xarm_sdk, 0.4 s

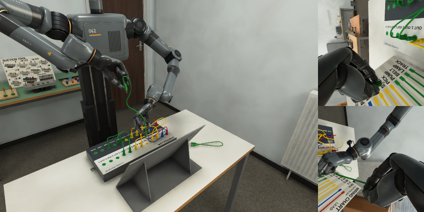R 449 -94 474, 60 27 -75, -41 91 -1, 0, tips 17 36 124, 24 49 124, 6 57 125, -14 42 56. L 466 0 211, 72 -20 -67, 31 95 5, 5, tips 17 -34 124, 24 -56 125, 6 -56 125, -13 -42 57. Base. Camera 1104 -448 763, -68 57 -46, 63 77 2
right.set_servo_cartesian([449.2, -93.8, 474.4, -179.6, 41.4, -155.5])
right.set_gripper_position(4)
right.move_thumb(17.5, 35.7, 123.5)
right.move_index(23.6, 48.7, 123.6)
right.move_middle(5.6, 56.5, 125.1)
right.move_ring(-13.5, 42.4, 56.4)
left.set_servo_cartesian([465.7, 0.0, 211.2, 175.8, 48.0, 158.5])
left.set_gripper_position(47)
left.move_thumb(17.0, -34.0, 124.0)
left.move_index(24.3, -55.9, 124.7)
left.move_middle(5.6, -55.7, 125.3)
left.move_ring(-13.5, -41.9, 57.3)
base.move(0.0, 0.0, 0.0)

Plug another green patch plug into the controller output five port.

right.set_servo_cartesian([430.0, -145.6, 427.9, -179.2, 27.7, -155.3])
right.set_gripper_position(0)
right.move_thumb(17.4, 44.1, 120.5)
right.move_index(24.0, 47.8, 123.1)
right.move_middle(5.6, 49.8, 122.2)
right.move_ring(-13.5, 42.4, 56.3)
left.set_servo_cartesian([425.5, 20.5, 223.4, 179.5, 47.8, 159.6])
left.set_gripper_position(0)
left.move_thumb(18.0, -44.6, 121.2)
left.move_index(24.3, -51.8, 122.7)
left.move_middle(5.6, -49.2, 122.3)
left.move_ring(-13.3, -41.9, 57.2)
base.move(-0.1, 0.0, 0.0)
